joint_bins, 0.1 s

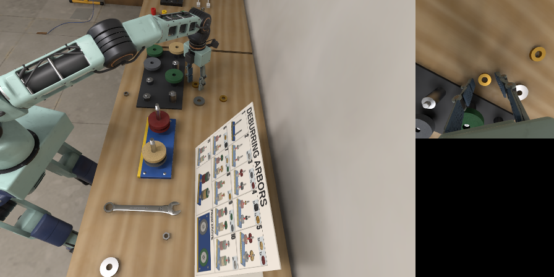R joints -40 71 40 46 -39 73 9, 429 552 22, 0 0 -100, 87 -50 0, 58. Torso joints 329. Base. Camera 600 -221 758, -6 56 -83, 97 23 9

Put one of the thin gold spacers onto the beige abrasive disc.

128 128 128 128 128 128 128 40 128 128 128 128
